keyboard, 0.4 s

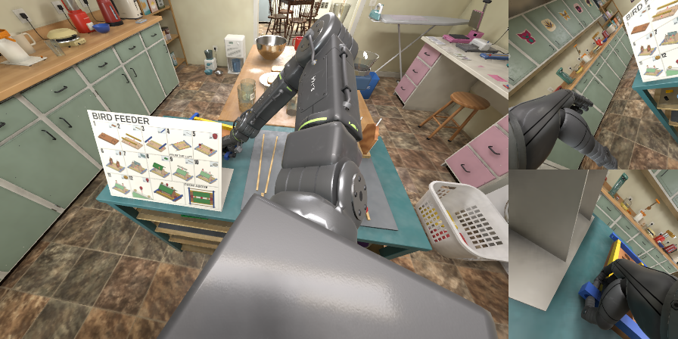R -113 537 491, 0 100 0, -93 0 36, 5, tips 15 26 90, 16 50 91, 5 37 55, -8 34 50, -18 34 45. L -501 368 16, -18 97 18, 68 26 -68, 81, tips 13 10 103, 18 -89 104, 3 -90 105, -11 -90 102, -24 -88 86. Base. Head -60 52. Camera 560, 0 79 61, 100 0 0

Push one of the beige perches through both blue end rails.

R> d4 r1 w1 x5 middle 0 1 -2 ring 0 2 -2 little 0 1 -1
